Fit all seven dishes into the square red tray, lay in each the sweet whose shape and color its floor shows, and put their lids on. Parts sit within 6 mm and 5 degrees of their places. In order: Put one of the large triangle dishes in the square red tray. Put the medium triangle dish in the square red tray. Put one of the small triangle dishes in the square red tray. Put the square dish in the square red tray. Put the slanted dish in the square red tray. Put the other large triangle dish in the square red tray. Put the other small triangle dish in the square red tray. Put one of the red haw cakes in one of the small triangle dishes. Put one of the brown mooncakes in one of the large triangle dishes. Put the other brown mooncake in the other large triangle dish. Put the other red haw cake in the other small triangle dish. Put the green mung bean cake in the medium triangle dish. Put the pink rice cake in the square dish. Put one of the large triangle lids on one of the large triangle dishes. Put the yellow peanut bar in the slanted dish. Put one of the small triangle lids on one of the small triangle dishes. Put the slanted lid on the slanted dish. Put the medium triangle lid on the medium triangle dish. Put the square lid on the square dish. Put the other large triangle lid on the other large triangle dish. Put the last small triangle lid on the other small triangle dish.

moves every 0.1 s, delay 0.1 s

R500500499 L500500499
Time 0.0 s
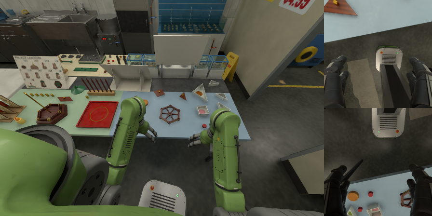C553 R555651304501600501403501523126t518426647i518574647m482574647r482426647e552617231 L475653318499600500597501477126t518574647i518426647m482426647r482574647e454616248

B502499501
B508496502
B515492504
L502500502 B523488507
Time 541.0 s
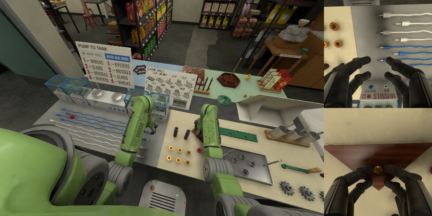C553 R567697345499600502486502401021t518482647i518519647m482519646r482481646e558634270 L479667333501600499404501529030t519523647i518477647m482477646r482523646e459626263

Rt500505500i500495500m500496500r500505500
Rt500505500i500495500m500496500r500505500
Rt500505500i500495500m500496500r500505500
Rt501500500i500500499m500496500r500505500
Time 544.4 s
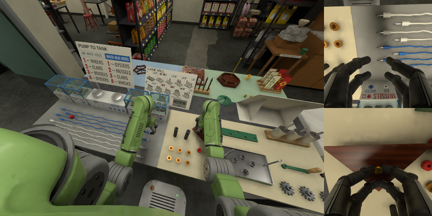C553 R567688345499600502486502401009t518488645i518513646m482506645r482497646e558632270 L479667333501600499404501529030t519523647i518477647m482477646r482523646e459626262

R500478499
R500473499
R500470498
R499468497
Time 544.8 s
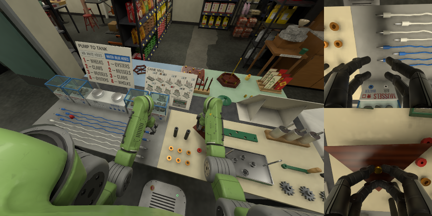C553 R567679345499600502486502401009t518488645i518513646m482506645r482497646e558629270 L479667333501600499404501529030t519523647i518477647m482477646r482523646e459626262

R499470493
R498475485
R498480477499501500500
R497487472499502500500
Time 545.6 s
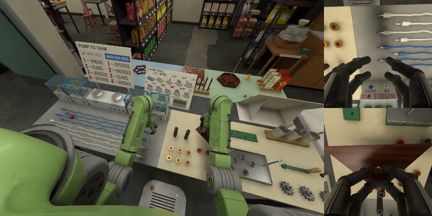C553 R565664329499600502483502401009t518488645i518513646m482506645r482497646e556626256 L479667333501600499404501529030t519523647i518477647m482477646r482523646e459626263

R497495469499501500500
R497495471499501500500
R497496475498502500500
R498497481
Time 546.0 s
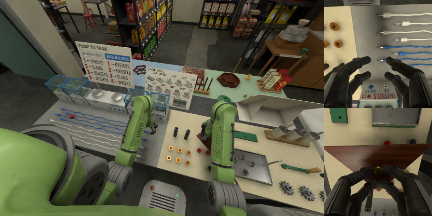C553 R564661317499600502481502402009t518488645i518513646m482506645r482497646e554626245 L479667333501600499404501529030t519523647i518477647m482477646r482523646e459626263

R499498487
R500498493
hold
hold
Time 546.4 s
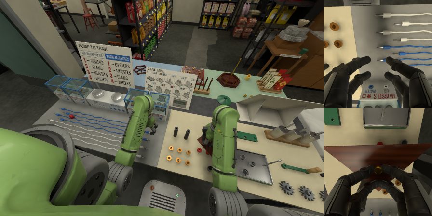C553 R564661313499600501480501402009t518488645i518513646m482506645r482497646e554625243 L479667333501600499404501529030t519523647i518477647m482477646r482523646e459626263

Re498482493
Re498482493
Re498482493
R499500499
R499500499e498483493
Re498483493
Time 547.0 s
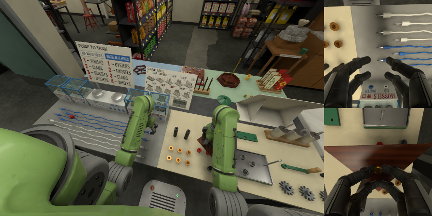C553 R564661312499600501480500402009t518488645i518513646m482506645r482497646e554625243 L479667333501600499404501529030t519523647i518477647m482477646r482523646e459626263

Re498483493
Re498483493
Re498483493
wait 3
B497502497
B494505494
B490509491
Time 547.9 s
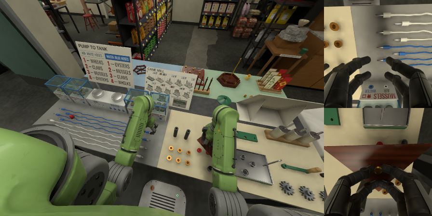C553 R563661312499600501480500402009t518488645i518513646m482506645r482497646e553625241 L478667333501600499404501529030t519523647i518477647m482477646r482523646e458626262

B488511488
B484514484
B481517481
B478520478
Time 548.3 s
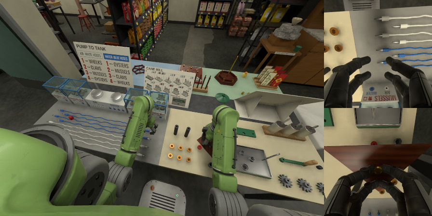C553 R563661312499600501480500402009t518488645i518513646m482506645r482497646e552625241 L478667333501600499404501529030t519523647i518477647m482477646r482523646e457626262

B476522476
B473524473
B470527470
B467530466
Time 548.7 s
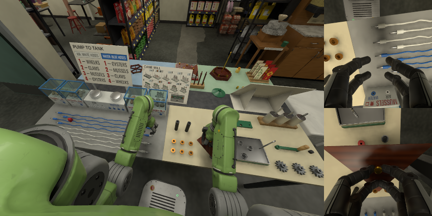C553 R563661312499600501480500402009t518488645i518513646m482506645r482497646e552625240 L478667333501600499404501529030t519523647i518477647m482477646r482523646e457626262

B465533464
B463535462
B460537460
B458539457
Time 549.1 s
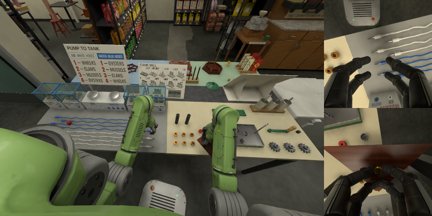C553 R563661312499600501480501402009t518488645i518513646m482506645r482497646e551625240 L478667333501600499404501529030t519523647i518477647m482477646r482523646e456626262

B456541454
B454543453
B452545451
B451547449
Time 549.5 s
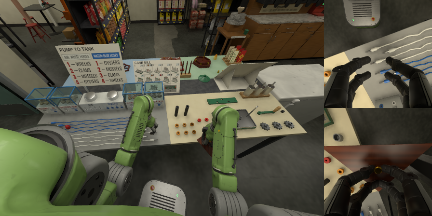C553 R563661312499600501480500402009t518488645i518513646m482506645r482497646e551625239 L478667333501600499404501529030t519523647i518477647m482477646r482523646e456626261

B450548448
B448550447
B447551445
B446552444
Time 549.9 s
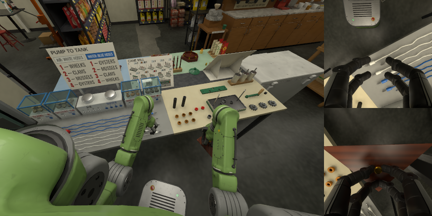C553 R563661313499600501480500402009t518488645i518513646m482506645r482497646e551625239 L478667333501600499404501529030t519523647i518477647m482477646r482523646e456626262

B445552443
B444554442
B443556440
B443555441
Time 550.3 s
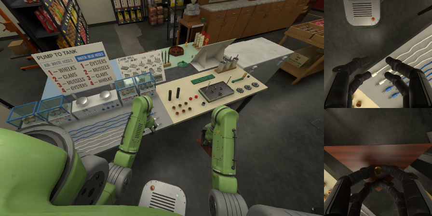C553 R558662309498600500480500402009t518488645i518513646m482506645r482497646e542624231 L473667330499600499404500529030t519523647i518477647m482477646r482523646e447626254

R488495493501500498500 B442554442
B443554442
R503504505 B444554441
B445554441
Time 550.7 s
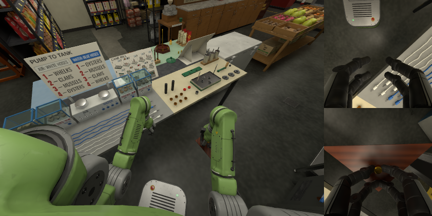C553 R560660311500600502480502402009t518488645i518513646m482506645r482497646e547625237 L475667332501600500404501529030t519523647i518477647m482477646r482523646e452626259

B446553442
B445553443
B445552444
B446551445
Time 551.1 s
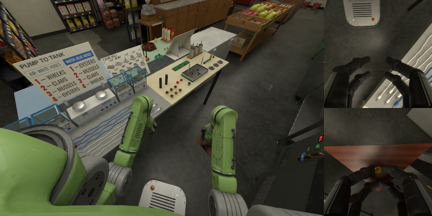C552 R564660313500600501480501402009t518488645i518513646m482506645r482497646e553625240 L479667334501600500404501528030t519523647i518477647m482477646r482523646e458626263

B448550446
B450549447
Rt500528483i500458470 B447550447
B450547450
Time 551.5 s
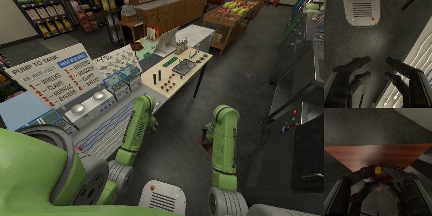C552 R567660314500600501480501402009t518488645i518513646m482506645r482497646e557626244 L482667335501600500404501529030t519523647i518477647m482477646r482523646e462626266

B453543452
B456541454
B459539456
B461538459
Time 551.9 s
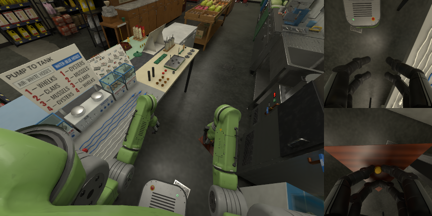C552 R567661315499600501480501402009t518488645i518513645m482506645r482497646e556626244 L483667336500600499404501529030t519523647i518477647m482477646r482523646e462626267

B462536461
B463534463
B466531466
B469528468
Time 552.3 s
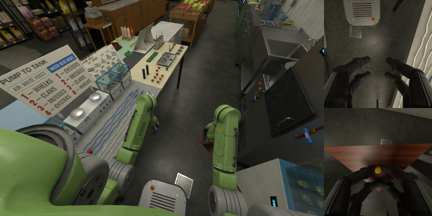C552 R566661314499600501480501402008t518488645i518513645m482506645r482497646e555625242 L481667334501600499404501529030t519523647i518477647m482477646r482523646e460626264

B472525471
B474524474
B476522477
B480518480
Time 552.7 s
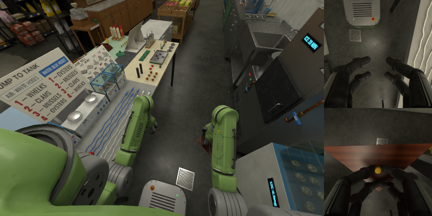C553 R563661313500600501480501402008t518488645i518513645m482506645r482497646e553625242 L479667333501600500404501528030t519523647i518477647m482477646r482523646e458626263

B483515483
B486512486
B490509489
B493506492
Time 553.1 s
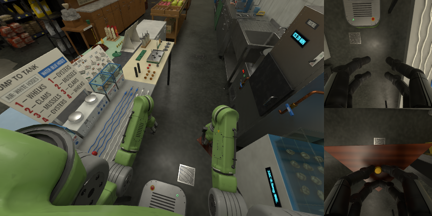C553 R564661312500600501480501402008t518488645i518513645m482506645r482497646e554625242 L479667333501600499404501529030t519523647i518477647m482477646r482523646e459626263

B496504496
hold
hold
hold
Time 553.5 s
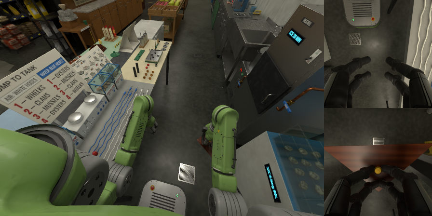C553 R564661313500600501480501402008t518488645i518513645m482506645r482497646e554625243 L479667333501600499404501529030t519523647i518477647m482477646r482523646e459626264

hold
hold
hold
hold
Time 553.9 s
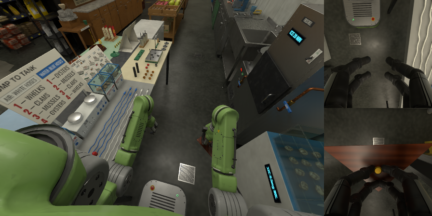C553 R563661312499600501480501402008t518488645i518513645m482506645r482497646e554625242 L479667333501600499404501529030t519523647i518477647m482477646r482523646e459626263

hold
hold
hold
B499500499
